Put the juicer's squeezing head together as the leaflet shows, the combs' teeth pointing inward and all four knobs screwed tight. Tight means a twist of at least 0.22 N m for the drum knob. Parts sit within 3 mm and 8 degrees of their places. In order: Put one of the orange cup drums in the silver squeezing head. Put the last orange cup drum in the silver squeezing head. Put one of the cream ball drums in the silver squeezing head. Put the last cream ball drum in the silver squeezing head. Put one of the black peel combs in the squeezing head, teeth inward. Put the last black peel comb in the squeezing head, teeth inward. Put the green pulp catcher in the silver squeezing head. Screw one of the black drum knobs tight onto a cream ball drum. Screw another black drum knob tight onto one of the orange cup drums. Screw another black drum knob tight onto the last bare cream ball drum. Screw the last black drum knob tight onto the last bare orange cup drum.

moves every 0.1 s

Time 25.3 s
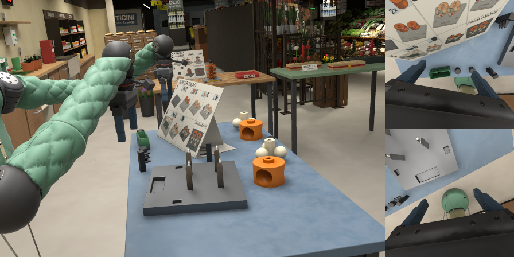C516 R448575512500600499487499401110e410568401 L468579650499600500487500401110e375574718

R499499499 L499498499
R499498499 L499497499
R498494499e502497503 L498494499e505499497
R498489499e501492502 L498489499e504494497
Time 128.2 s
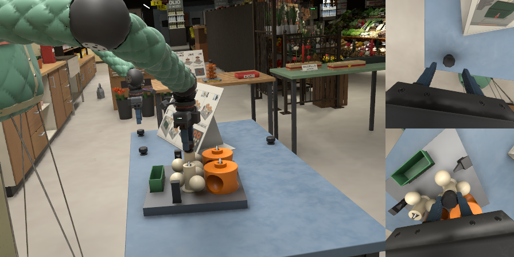C516 R488603553500600500543500590035e452497443 L426617706499600499507499400062e338484754

R500500499500553500500
R500500499501552500500e500510502
R500500499500552499500
R500500499500540499500
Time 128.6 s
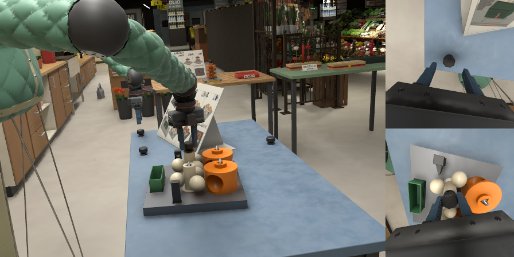C516 R488603553500600500591500542035e452500442 L426617706499600499507499400062e337484754

R500499499500520500500
hold
hold
R500499499501500499514
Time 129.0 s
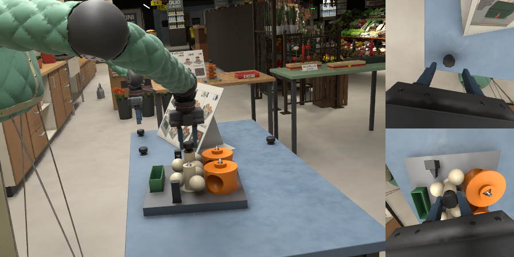C516 R488603553500600500599500516035e451502441 L426617706499600499507499400062e337484754

R500499499501500499511
R500499499500500500500
hold
R499499499500496500500
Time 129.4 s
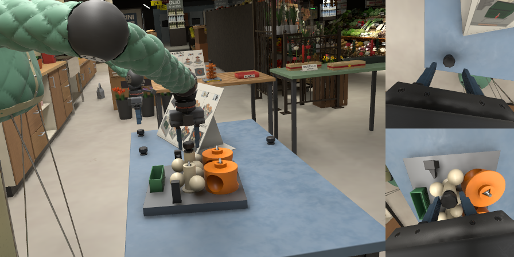C516 R489603553500600500599500516046e451502441 L426617706499600499507499400062e337484754

R498499499500478500500
R498499500500459499500e504495507
R499498500500451499500
R499498499500448500500e505492509
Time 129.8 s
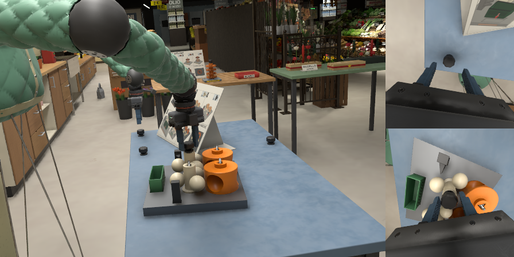C516 R489603553501600500577499563046e452499442 L426617706499600499507499400062e337484754

R498499499500448500500
R499498499500448500500
R499498499500450500500e504496508
R499498499500449500500
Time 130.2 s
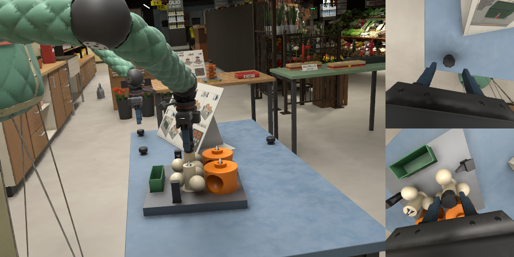C516 R488603553500600500510500599046e453496443 L426617706499600499507499400062e337484754

R499498499500448500500e504495508
R499499499501448500500
R499499500501449500500e504495508
R498499499500448500500
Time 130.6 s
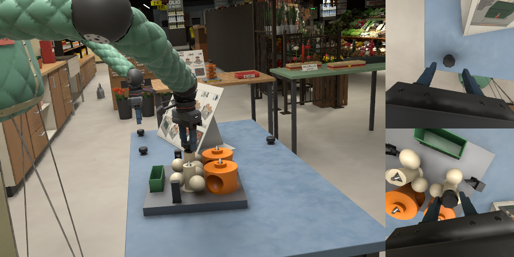C516 R489603553499600501436499577046e454492445 L426617706499600499507499400062e337484754

R498498499500449500500
R499498499500449500500
R499498499500449500500e504496509
R499499498500449500500
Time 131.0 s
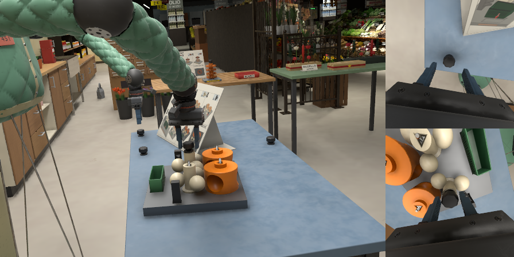C516 R489603553499600500402499520046e454490446 L426617706499600499507499400062e337484754

R499499498500448500500
R499499499501450500500e503498507
R499498500501449500500
R499498499500448500500
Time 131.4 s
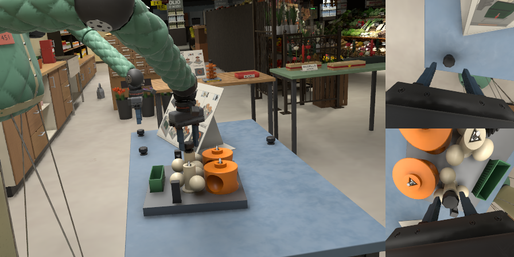C516 R489603553499600500423500436046e455487447 L426617706499600499507499400062e337484754

R498499499500449500500
R499498499500449500500e503499506
R499499499500449499500
R499499499500452499500e503499507
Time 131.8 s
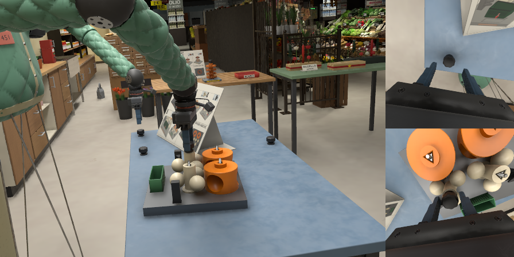C516 R489603553500600500490500401046e455486448 L426617706499600499507499400062e337484754

R499498499500470500500
hold
hold
R499499499500500500500
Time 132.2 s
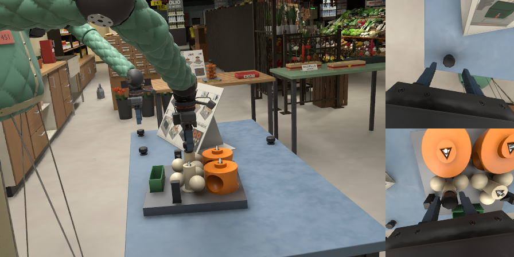C516 R489603553500600500517500401046e455485448 L426617706499600499507499400062e338484754

hold
hold
R498498500500500500486
hold
hold
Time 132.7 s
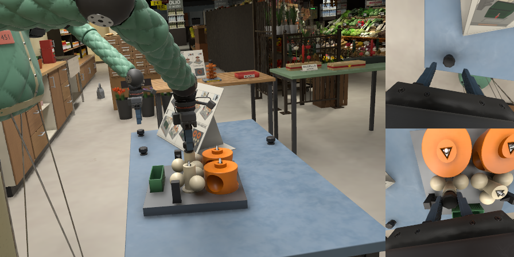C516 R489603553500600499517499401035e455485448 L426617706499600499507499400062e337484754

R499499499500500500495
R499499499500504500500
R499499499500522500500
R499499499500541500500e502507503
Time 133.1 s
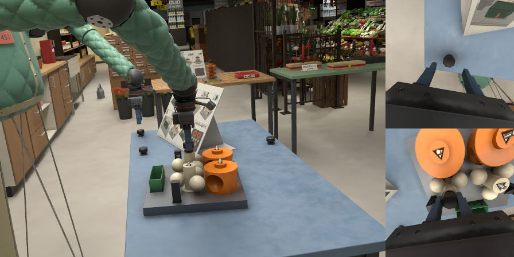C516 R489603553500600499493499400035e455486448 L426617706499600499507499400062e337484754

R499499499500550500500
R499499499500551500500e501506502
R499499499500551500500
R499499500500552500500
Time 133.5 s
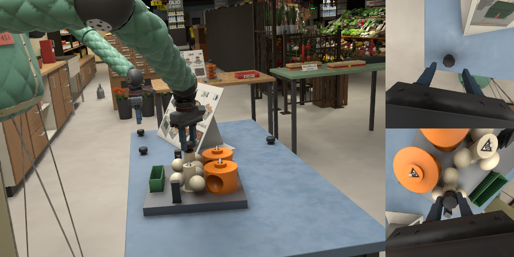C516 R489603553499600500425499434035e455487447 L426617706499600499507499400062e337484754

R499499500500553500500e501506502
R499499500500551500500
R499499500500551500500
R499499500500551500500
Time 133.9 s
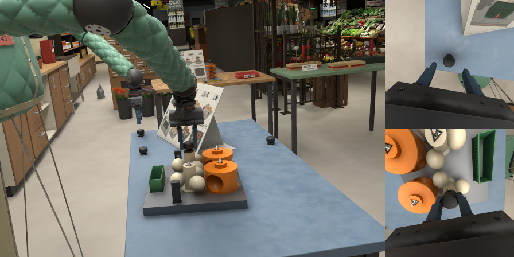C516 R489603552499600500400499506035e454489446 L426617706499600499507499400062e337484754

R500499500500551500500e501509503
R500499500500552500500
R500499500500551499500
R500499500500552499500e501509503
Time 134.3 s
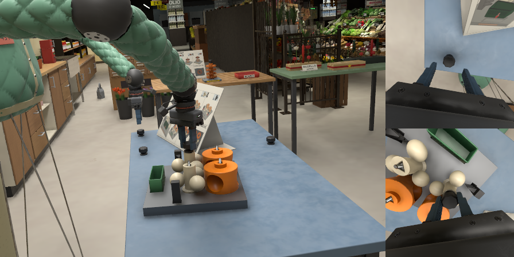C516 R488603552499600500434499575035e453492445 L426617706499600499507499400062e337484754

R500499500500551499500
R501499500500552499500
R501499500500551500500e501510504
R501499500500551499500
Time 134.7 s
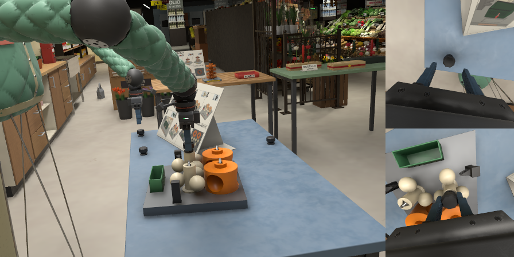C516 R488603553499600500497500600035e453495444 L426617706499600499507499400062e337484754

R501499500500551499500e500508501
R501499500500552499500
R501499499500552499500
R501499499500551499500e499511500
